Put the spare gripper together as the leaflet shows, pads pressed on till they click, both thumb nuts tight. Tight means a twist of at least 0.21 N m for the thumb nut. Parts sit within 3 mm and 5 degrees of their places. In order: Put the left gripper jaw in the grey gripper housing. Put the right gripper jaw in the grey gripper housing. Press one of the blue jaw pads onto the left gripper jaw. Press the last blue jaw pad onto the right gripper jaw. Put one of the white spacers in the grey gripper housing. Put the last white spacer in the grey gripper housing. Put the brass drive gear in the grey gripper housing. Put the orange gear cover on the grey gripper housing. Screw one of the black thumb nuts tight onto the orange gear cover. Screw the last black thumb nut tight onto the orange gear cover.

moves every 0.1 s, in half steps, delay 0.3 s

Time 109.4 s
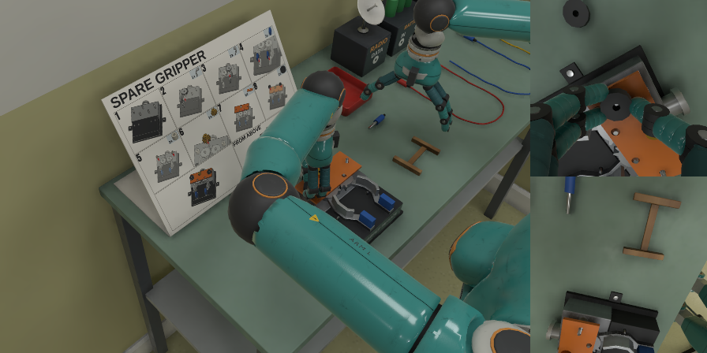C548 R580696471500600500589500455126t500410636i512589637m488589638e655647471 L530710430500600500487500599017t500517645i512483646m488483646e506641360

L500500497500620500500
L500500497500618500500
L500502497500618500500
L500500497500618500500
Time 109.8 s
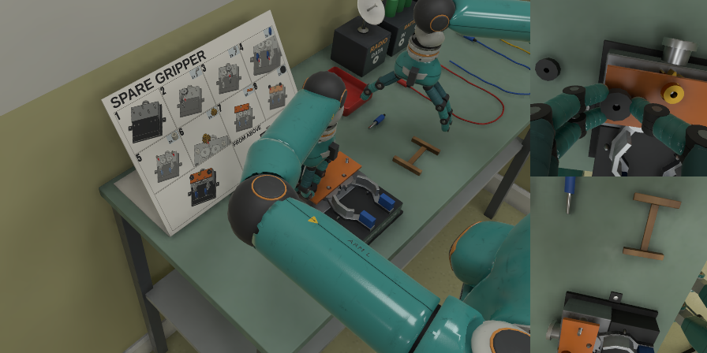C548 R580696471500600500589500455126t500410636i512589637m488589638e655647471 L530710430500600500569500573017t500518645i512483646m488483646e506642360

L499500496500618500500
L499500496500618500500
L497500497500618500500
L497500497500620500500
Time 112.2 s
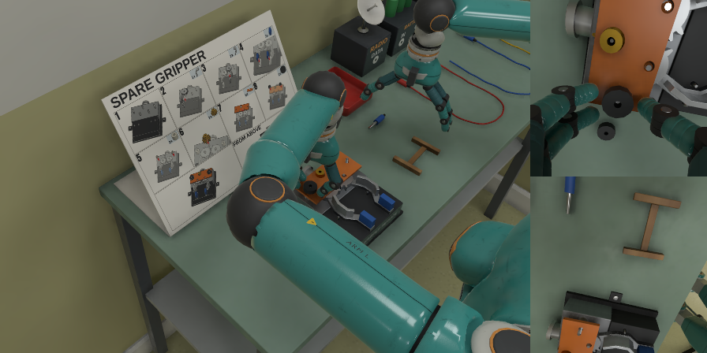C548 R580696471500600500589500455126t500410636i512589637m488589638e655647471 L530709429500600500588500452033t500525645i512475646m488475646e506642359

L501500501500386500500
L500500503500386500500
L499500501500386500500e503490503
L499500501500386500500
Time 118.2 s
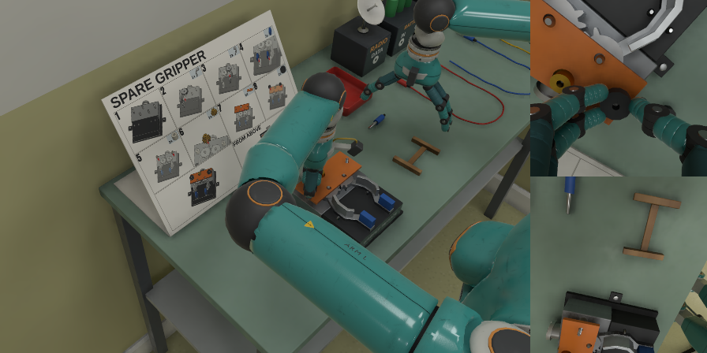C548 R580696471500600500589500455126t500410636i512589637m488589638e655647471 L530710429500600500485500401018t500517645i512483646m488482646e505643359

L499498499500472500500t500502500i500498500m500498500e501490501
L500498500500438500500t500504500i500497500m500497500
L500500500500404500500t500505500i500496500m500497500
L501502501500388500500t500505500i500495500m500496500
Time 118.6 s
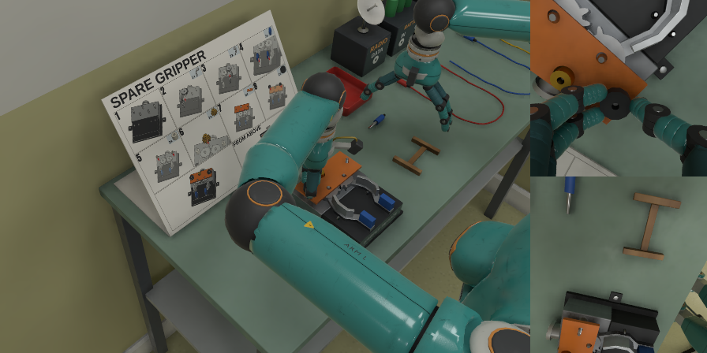C548 R580696471500600500589500455126t500410636i512589637m488589638e655647471 L530710429500600500493500400021t500518645i512482646m488480647e505643359

L501502501500384500500t500504500i500495500
L501500501500384500500t500503501
L501500501500386500500i500499500
L501500501500386500500
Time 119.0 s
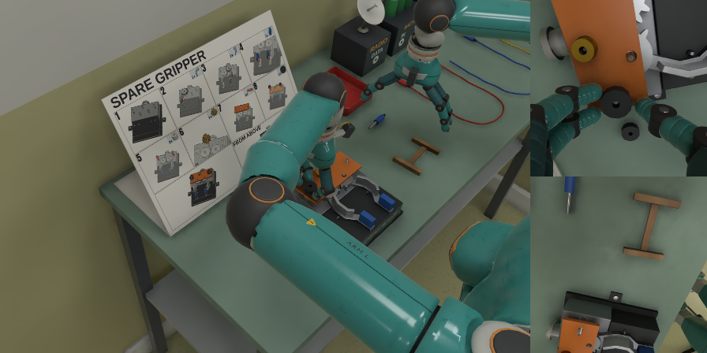C548 R580696471500600500589500455126t500410636i512589637m488589638e655647471 L530710429500600500560500420030t500524645i512477646m488476647e506642359

L501500501500384500500
L499500501500386500500
L499500501500386500500
L499500501500386500500
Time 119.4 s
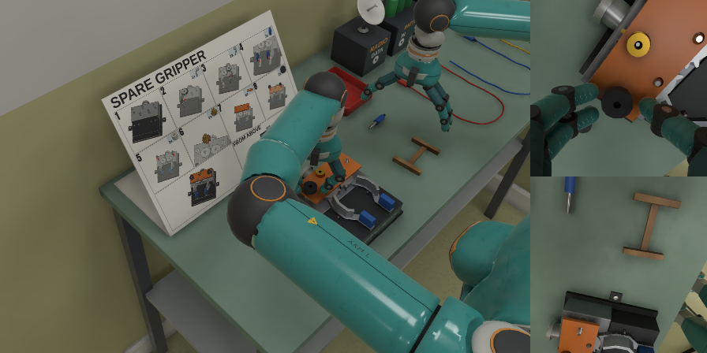C548 R580696471500600500589500455126t500410636i512589637m488589638e655647471 L530710429500600500600500494034t500526646i512475646m488475647e506642359

L500500503500386500500
L499500501500386500500
L499500501500386500500e500490500
L497500500500386500500
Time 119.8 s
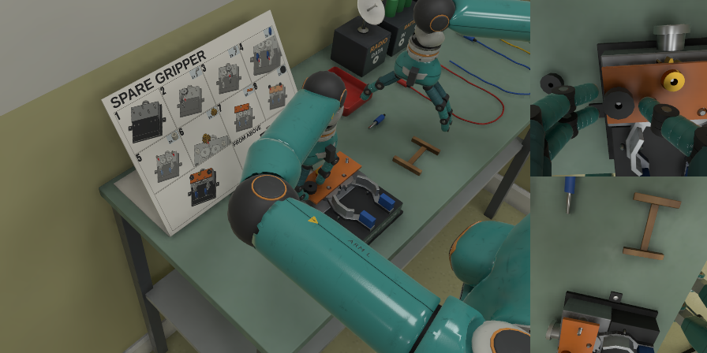C548 R580696471500600500589500455126t500410636i512589637m488589638e655647471 L530710430500600500570500571034t500526646i512475646m488475647e506641359

L499498501500386500500
L500500500500384500500
L500500500500384500500
L499500499500386500500
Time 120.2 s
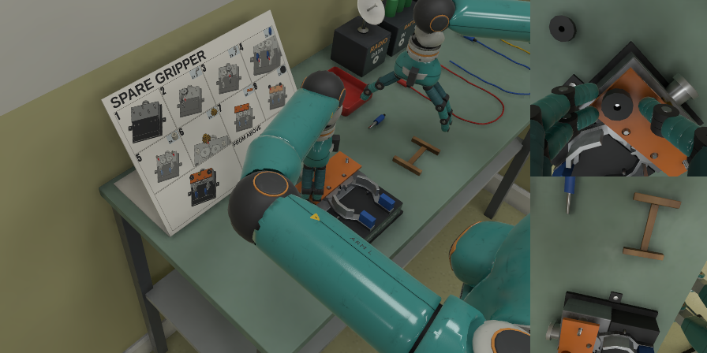C548 R580696471500600500589500455126t500410636i512589637m488589638e655647471 L530710430500600500491500600034t500526646i512475646m488475647e506640360

L499498499500386500500
L499500499500386500500
L499500499500386500500
L500500497500386500500
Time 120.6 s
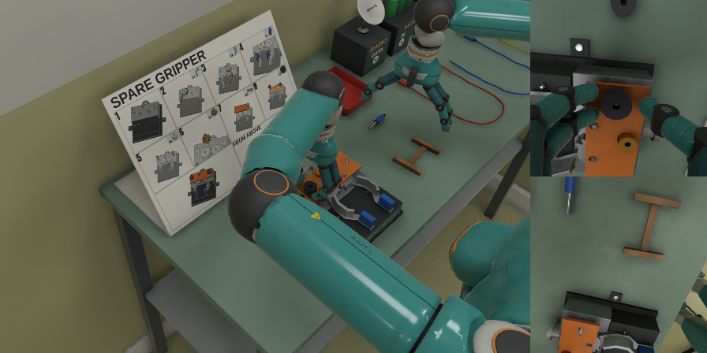C548 R580696471500600500589500455126t500410636i512589637m488589638e655647471 L530710430500600500419500558034t500526646i512475646m488475647e506639360

L501500499500386500500
L501500499500386500500
L501500499500392500500
L501500499500432500500
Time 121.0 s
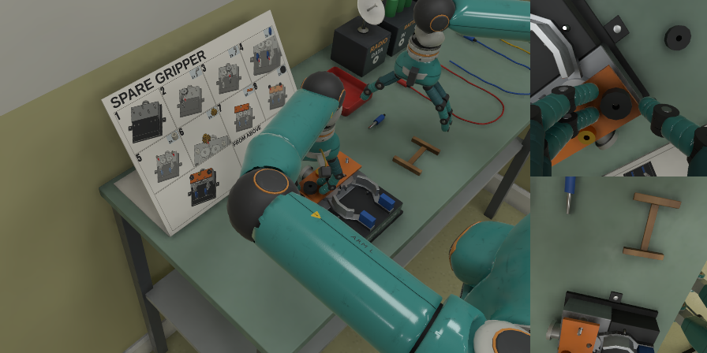C548 R580696471500600500589500455126t500410636i512589637m488589638e655647471 L530710429500600500403500477034t500526646i512475646m488475647e506639359

L500500500
hold
hold
L500500500500502500500t500495500i500503500m500504500
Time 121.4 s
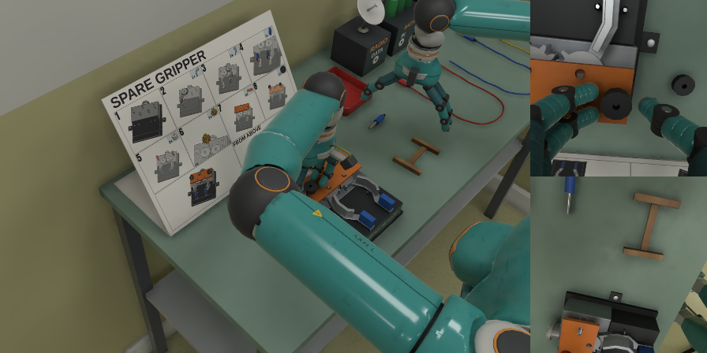C548 R580696471500600500589500455126t500410636i512589637m488589638e655647471 L530710429500600500435500424034t500526646i512475646m488475647e506638360

L500500500500506500500t500494500i500504500m500505500
L500502500500510500500t500494500i500504500m500505500
L500502500500514500500t500494500i500504500m500505500
L500500500500524500500t500494500i500504500m500505500
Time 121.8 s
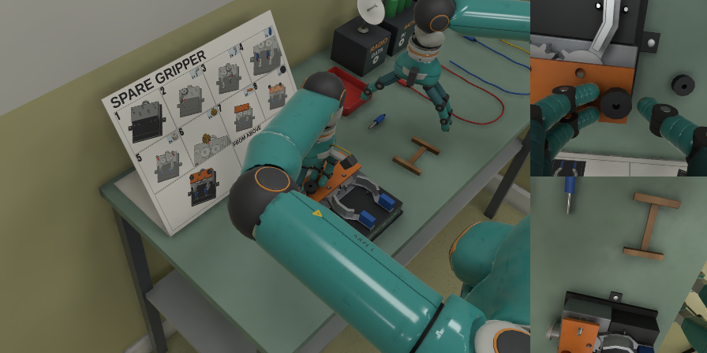C548 R580696471500600500589500455126t500410636i512589637m488589638e655647471 L530710429500600500434500425030t500524646i512476646m488477647e506638360

L500500500500540500500t500497500i500504500m500501500
L499500501500570500500t500500499i500504500
L499500501500596500500i500501500
L500500500500610500500t500493497i500502499m500506498
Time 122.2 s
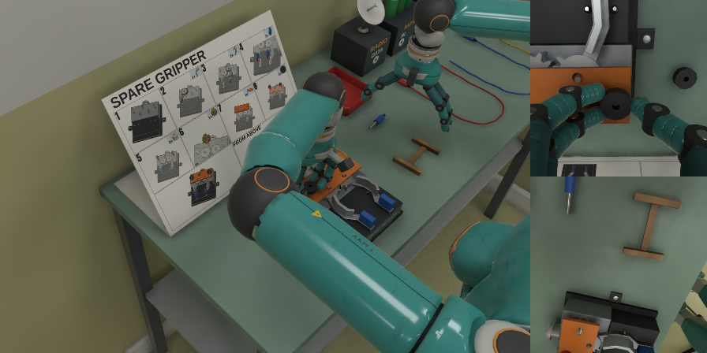C548 R580696471500600500589500455126t500410636i512589637m488589638e655647471 L530710429500600500423500436020t500518646i512481646m488481647e506638359

L500500500500612500500t500487496i500506498m500509497
L500500503500612500500t500484494i500509497m500512496
L501500501500612500500t500485495
L503500500500612500500
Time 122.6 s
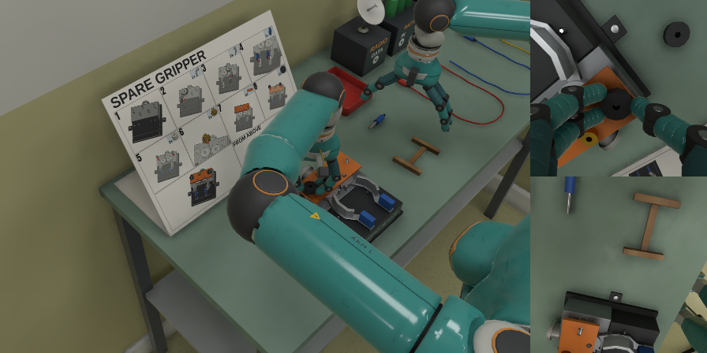C548 R580696471500600500589500455126t500410636i512589637m488589638e655647471 L530710429500600500400500492020t500519645i512482647m488481647e506639359

L503500500500614500500t500488496i500507498m500510497
L503500500500614500500t500487495i500508497m500511496e503496503
L503500500500612500500m500512496
L503500500500614500500t500486494
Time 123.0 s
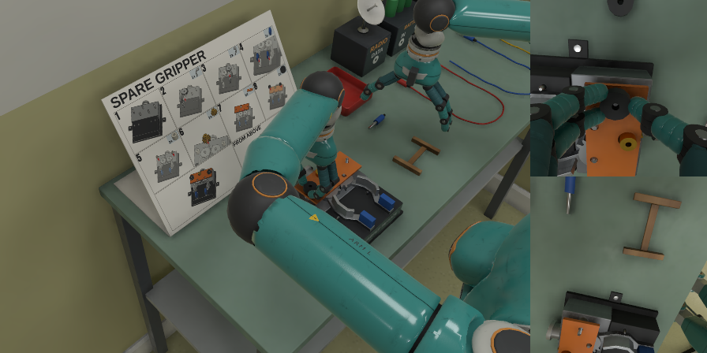C548 R580696471500600500589500455126t500410636i512589637m488589638e655647471 L530710430500600500435500576018t500517646i512483646m488481647e506640360

L503500497500614500500
L503500497501612501500
L503500497500612500500
L500500497500614500500
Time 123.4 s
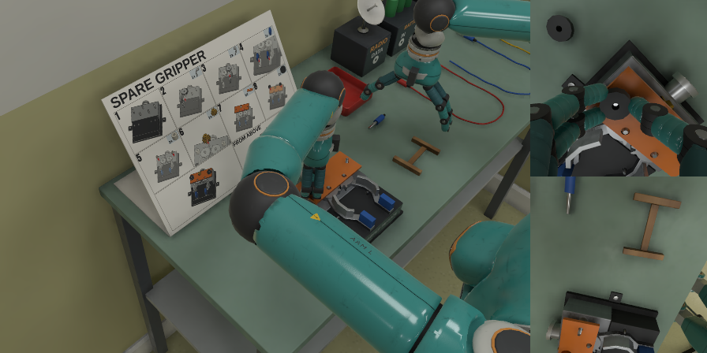C548 R580696471500600500589500455126t500410636i512589637m488589638e655647471 L530710430501600500515500599018t500517646i512483646m488482647e507640360

L500500497500612500500
L500500497500612500500
L500500497500612500500
L499500496501612501500
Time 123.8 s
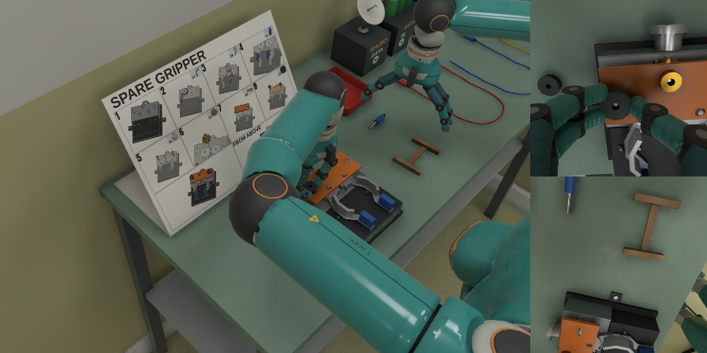C548 R580696471500600500589500455126t500410636i512589637m488589638e655647471 L531710430500600500584500554017t500517645i512483646m488482647e507641360

L497500497501612501500
L497500497500612500500
L497500497500612500500
L496500499500612500500
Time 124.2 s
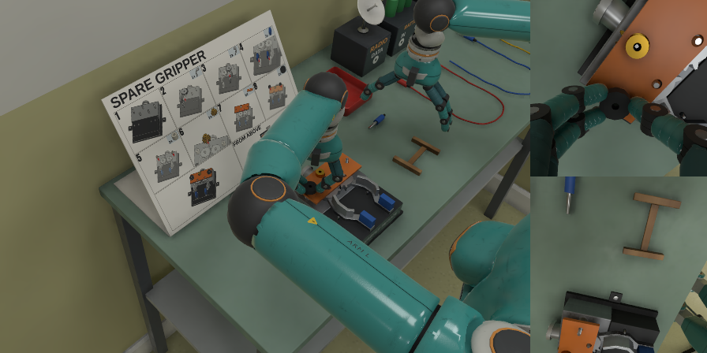C548 R580696471500600500589500455126t500410636i512589637m488589638e655647471 L531710429500600500596500473017t500517645i512483646m488482647e506642359

L496500499500614500500
L497500500500614500500
L497500500500604500500
L497500500500566500500
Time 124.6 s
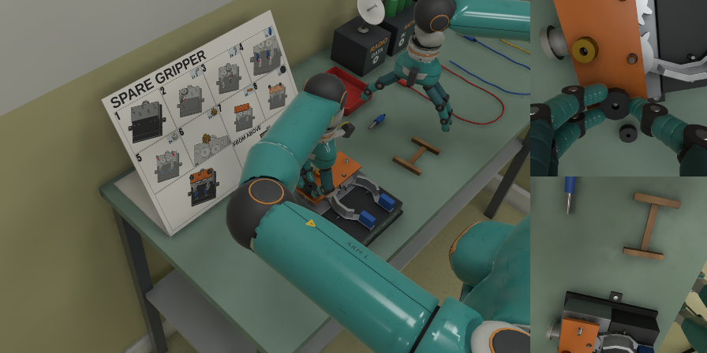C548 R580696471500600500589500455126t500410636i512589637m488589638e655647471 L530710429500600500544500410017t500517645i512483646m488482647e506643359

Lt500489496i500507498m500510497
Lt500491497i500506498m500508497
hold
Lt500493498i500505499m500506498
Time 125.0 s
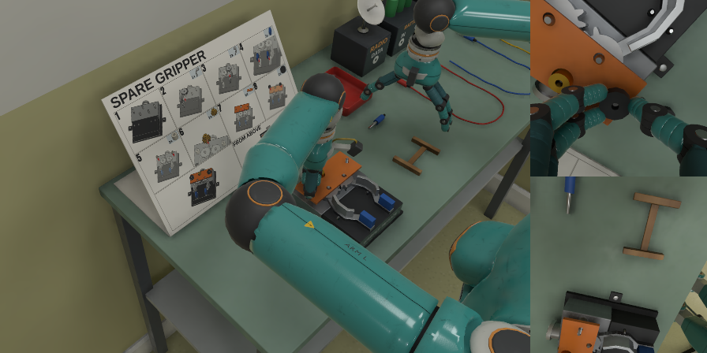C548 R580696471500600500589500455126t500410636i512589637m488589638e655647471 L530710429500600500485500401017t500516645i512483646m488482647e505643359

L500498500500498500500t500497499i500502499m500502499
L500498500500494500500t500501500i500499500m500499500
L500498500500486500500t500502500i500498500m500498500
L501498501500472500500t500503500i500497500m500497500
L501500501500438500500t500504500i500496500m500496500
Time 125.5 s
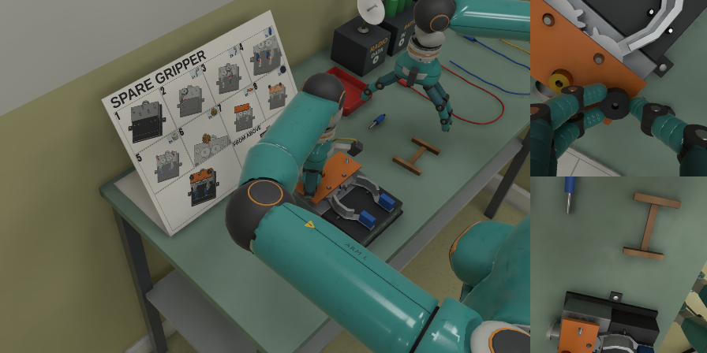C548 R580696471500600500589500455126t500410636i512589637m488589638e655647471 L530710429500600500486500401019t500517646i512482646m488480647e505643359

L503500500500404500500t500507500i500493500m500496500
L503500500500390500500i500495500
L501500501500386500500i500498500e503490503
L501500501500384500500
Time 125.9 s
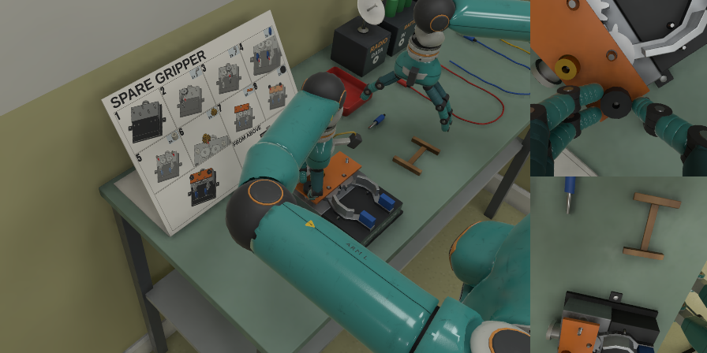C548 R580696471500600500589500455126t500410636i512589637m488589638e655647471 L530710429500600500521500402027t500521646i512478646m488477647e506643359

L501500501500384500500
L501502501500384500500
L501500501500386500500
L499500501500386500500
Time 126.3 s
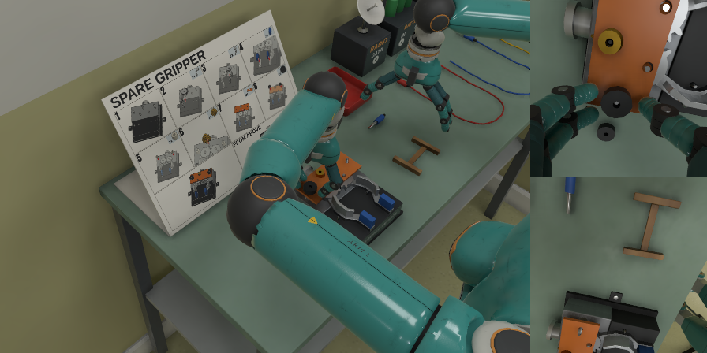C548 R580696471500600500589500455126t500410636i512589637m488589638e655647471 L531710429500600500588500452034t500526646i512475646m488475647e506641359

L499500501500386500500
L499500501500386500500
L499500501500386500500
L499500501500386500500
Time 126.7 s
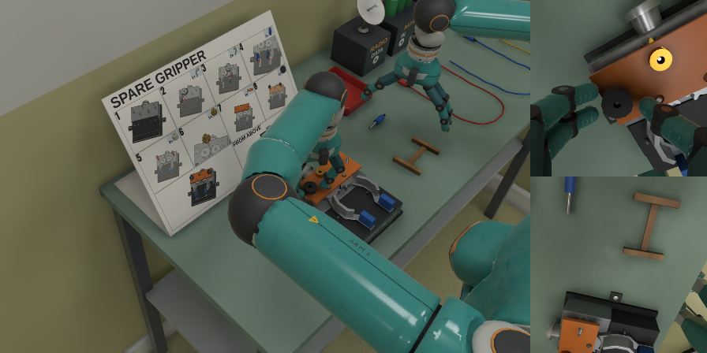C548 R580696471500600500589500455126t500410636i512589637m488589638e655647471 L530710430500600500593500536034t500526646i512475646m488475647e506641360

L499500501500386500500
L500500500500386500500
L500500500500384500500
L499498499500386500500
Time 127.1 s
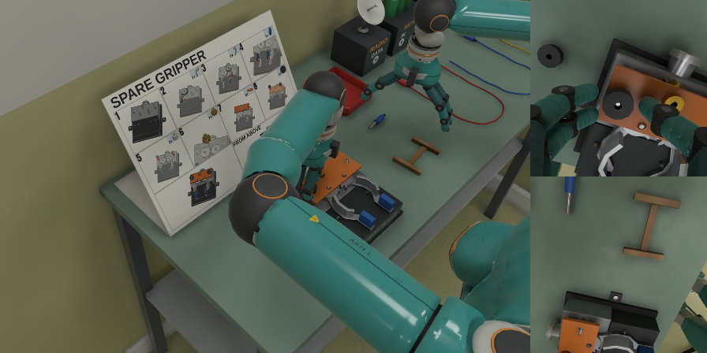C548 R580696471500600500589500455126t500410636i512589637m488589638e655647471 L530710430500600500534500594034t500526646i512475646m488475647e506641360

L499500499500386500500
L499500499500386500500e501490501
L500500500500386500500
L499500499500386500500
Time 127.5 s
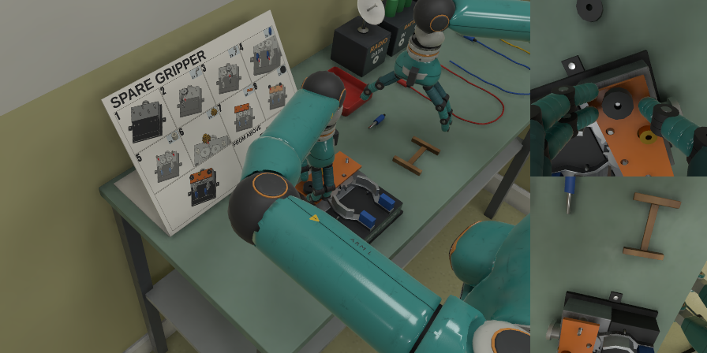C548 R580696471500600500589500455126t500410636i512589637m488589638e655647471 L530710430500600500451500587034t500526646i512475646m488475647e506641360

L499502499500384500500
L499500499500384500500
L500500497500386500500
L500500497500386500500
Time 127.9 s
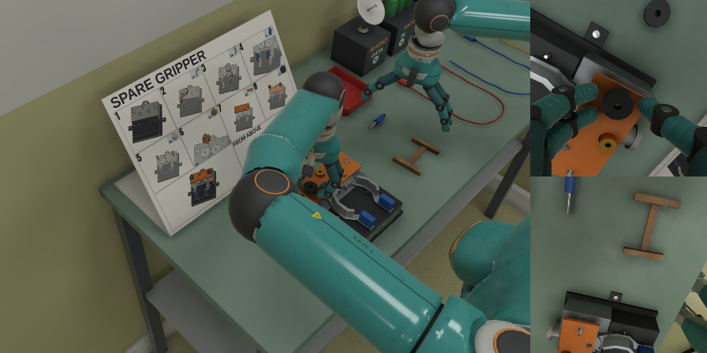C548 R580696471500600500589500455126t500410636i512589637m488589638e655647471 L530710429500600500402500519034t500526646i512475646m488475647e506639360

L499498499500392500500
L500498500500432500500
L500500500
hold
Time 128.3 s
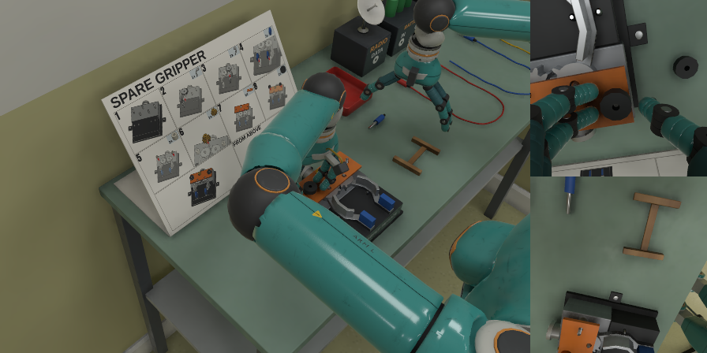C548 R580696471500600500589500455126t500410636i512589637m488589638e655647471 L530710429500600500421500438034t500526646i512475646m488475647e506638359

hold
L500500500500502500500t500494500i500505500m500506500
L500500500500506500500
L500502500500508500500t500494500i500505500m500506500
L500502500500512500500t500494500i500505500m500506500
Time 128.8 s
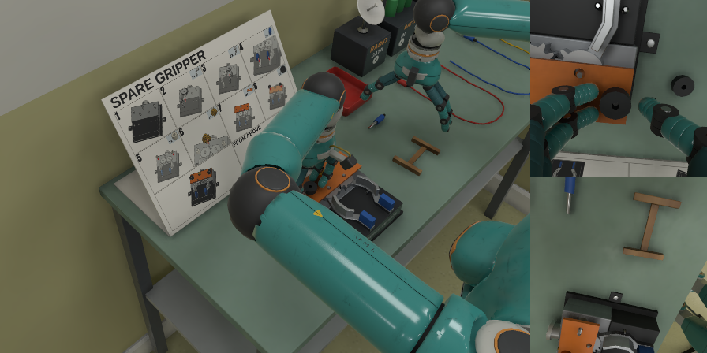C548 R580696471500600500589500455126t500410636i512589637m488589638e655647471 L530710429500600500435500424034t500526646i512475646m488475647e506638359

L500500500500524500500t500494500i500505500m500503500
L499500501500542500500t500494500i500505500m500500499
L499502501500572500500t500496498i500502499m500504498
L500502503500598500500t500492496i500505498m500508497
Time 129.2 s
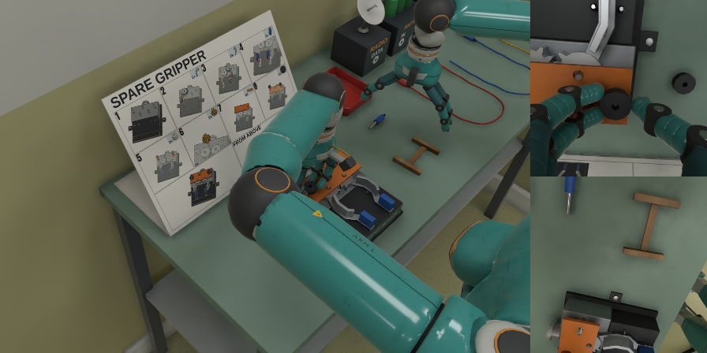C548 R580696471500600500589500455126t500410636i512589637m488589638e655647471 L530710429500600500430500428022t500519646i512480647m488481647e506638359

L500502503500608500500t500491495i500507497m500510497
L501500501500612500500t500490496
L501500501500614500500t500489496i500508498
L501500501500614500500t500487495i500508497m500510497
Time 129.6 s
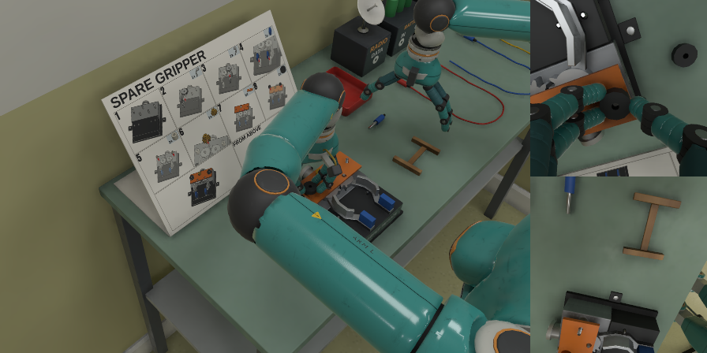C548 R580696471500600500589500455126t500410636i512589637m488589638e655647471 L530710429500600500404500471019t500517646i512481647m488482646e506639359

L501500501500612500500
L503500500500612500500i500508497
L501500499500612500500m500510497
L501500499500614500500
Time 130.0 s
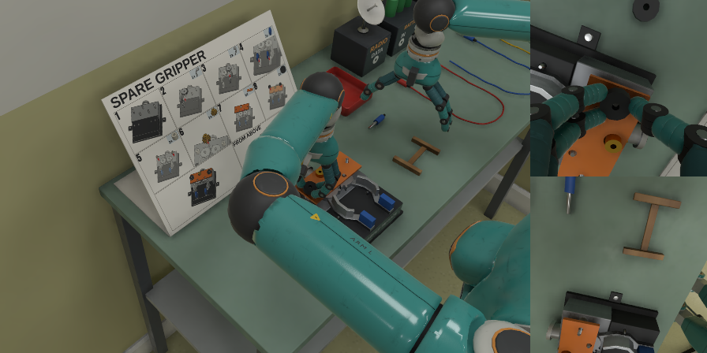C548 R580696471500600500589500455126t500410636i512589637m488589638e655647471 L530710430500600500415500553018t500517645i512482646m488483646e506640360

L501500499500614500500
L503500497501614501500
L503500497501612501500
L501500496500612500500
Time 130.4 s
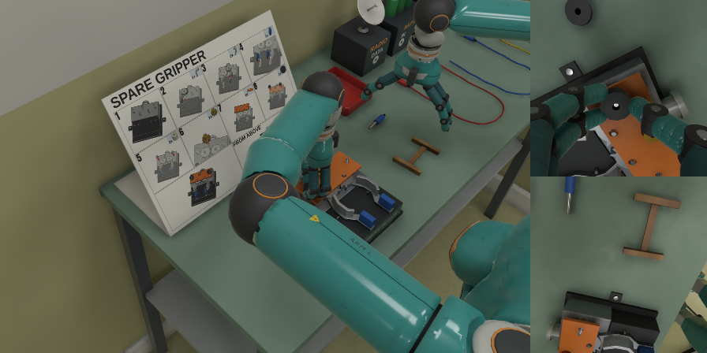C548 R580696471500600500589500455126t500410636i512589637m488589638e655647471 L530710430501600500483500598017t500517645i512483646m488483646e507641360

L500500497500612500500
L500500497500612500500
L500500497500612500500
L500500497500612500500
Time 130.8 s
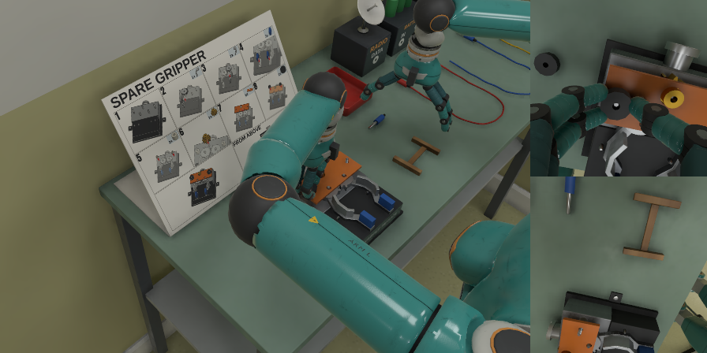C548 R580696471500600500589500455126t500410636i512589637m488589638e655647471 L531710430500600500562500578017t500517645i512483646m488483646e506642360

L500500497500614500500
L499500496500614500500
L497500497500612500500
L499500499500612500500
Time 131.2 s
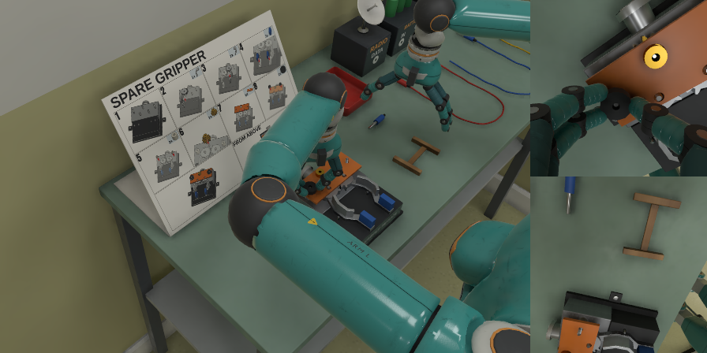C548 R580696471500600500589500455126t500410636i512589637m488589638e655647471 L531710430500600500600500505017t500517645i512483646m488483646e506643359

L499500499500612500500
L499500499500614500500
L499500499500614500500
L499500499500604500500
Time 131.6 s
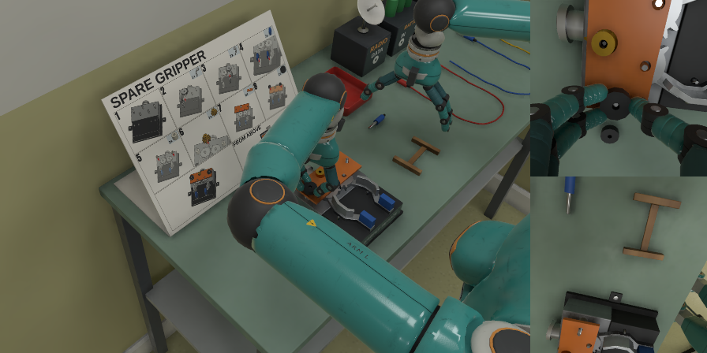C548 R580696471500600500589500455126t500410636i512589637m488589638e655647471 L531710429500600500570500429017t500517645i512483646m488483646e506643359

L499500499500564500500
L500500500500524500500t500489496i500507498m500509497
Lt500491497i500505499m500507498
hold
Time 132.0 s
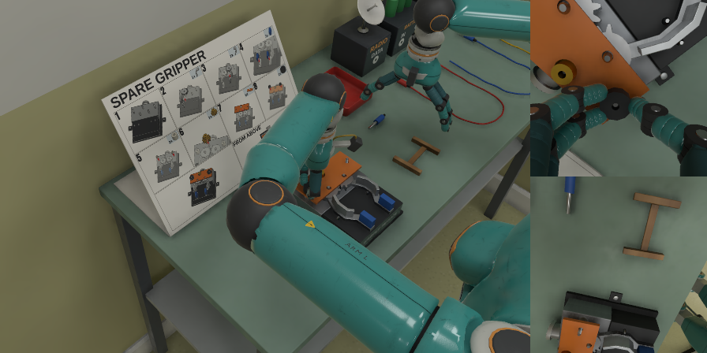C548 R580696471500600500589500455126t500410636i512589637m488589638e655647471 L530710429500600500495500400017t500517645i512482646m488483646e506643359

Lt500493498i500504499m500506499
L500498500500498500500t500498499i500502499m500502499e500492500
L500498500500494500500t500501500i500499500m500499500e500490500
L500498500500484500500t500502500i500498500m500498500
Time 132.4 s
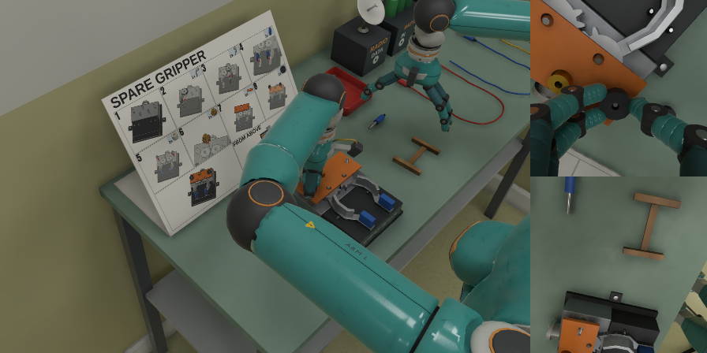C548 R580696471500600500589500455126t500410636i512589637m488589638e655647471 L530710429500600500485500401018t500517645i512482646m488482647e506643359

L500500500500472500500t500503500i500497500m500497500
L500500500500438500500t500504500i500496500m500496500
L503500500500404500500t500507500i500493500m500495500
L503500500500388500500i500495500
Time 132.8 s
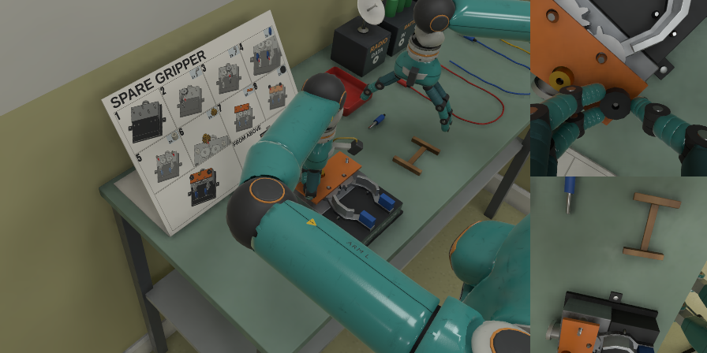C548 R580696471500600500589500455126t500410636i512589637m488589638e655647471 L530710429500600500493500400022t500519646i512480646m488480647e506642359

L501500501500386500500i500498500
L501500501500386500500
L501500501500386500500
L500500503500386500500
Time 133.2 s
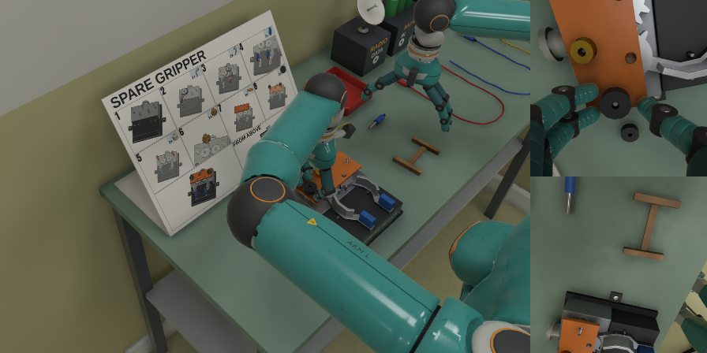C548 R580696471500600500589500455126t500410636i512589637m488589638e655647471 L531710429500600500560500420034t500526646i512474647m488476647e506642359

L499500501500386500500
L500500500500386500500
L500500500500384500500
L500502503500386500500
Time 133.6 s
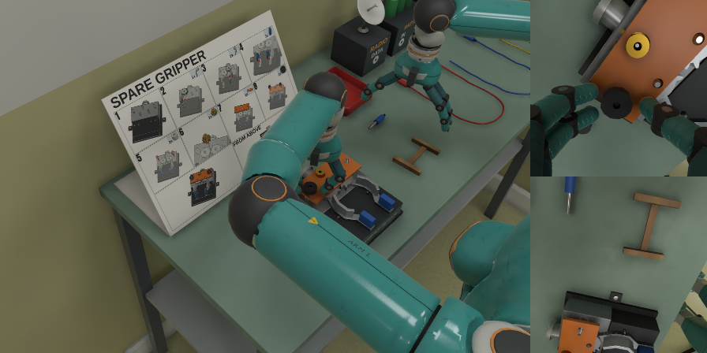C548 R580696471500600500589500455126t500410636i512589637m488589638e655647471 L531710430500600500600500493035t500526646i512475647m488475647e506642359

L499502501500386500500
L499500501500386500500
L499500501500386500500e501490501
L499500501500384500500
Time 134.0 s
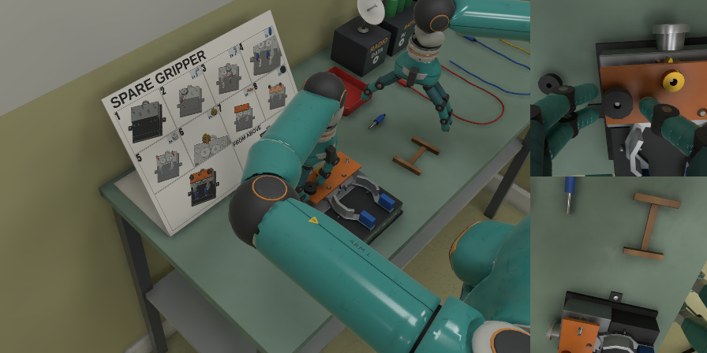C548 R580696471500600500589500455126t500410636i512589637m488589638e655647471 L531710430500600500570500571035t500526646i512475647m488475647e507642360

L497498500500384500500
L499498499500386500500
L499498499500386500500
L499500499500386500500
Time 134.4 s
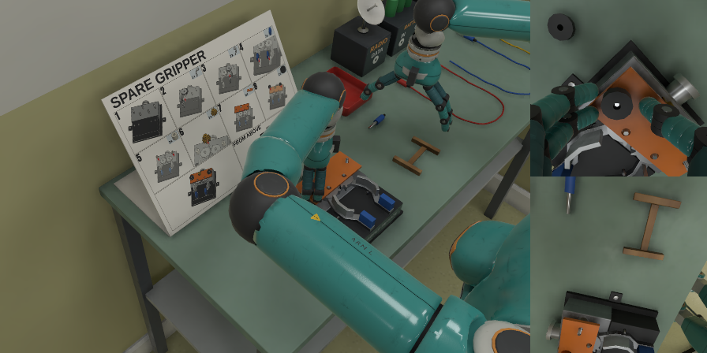C548 R580696471500600500589500455126t500410636i512589637m488589638e655647471 L530710430500600500491500600035t500526646i512475647m488475647e507640360

L499502499500384500500
L499500499500386500500
L500498500500386500500
L500500500500384500500
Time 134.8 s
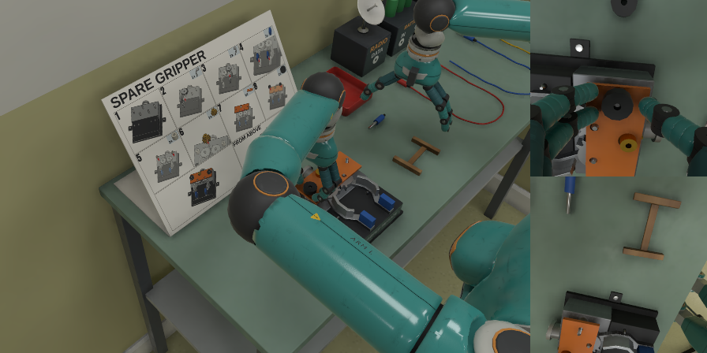C548 R580696471500600500589500455126t500410636i512589637m488589638e655647471 L530710430500600500419500558035t500526646i512475647m488475647e506640359

L499500499499384499500
L499500499499384499500
L500500497500394500500
L501500499500434500500
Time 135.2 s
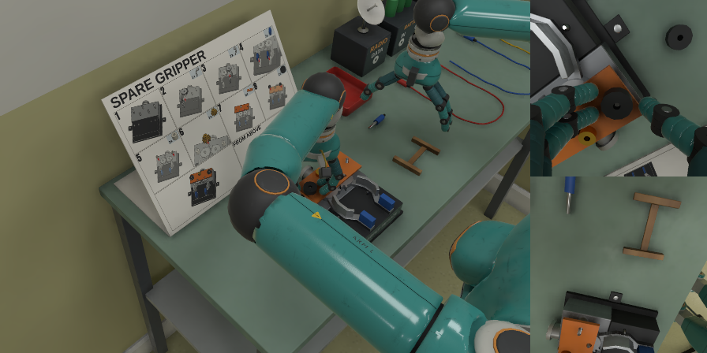C548 R580696471500600500589500455126t500410636i512589637m488589638e655647471 L530710430500600500401500487035t500526646i512475647m488475647e506639359

L500500500500476500500
hold
hold
Lt500495500i500504500m500505500
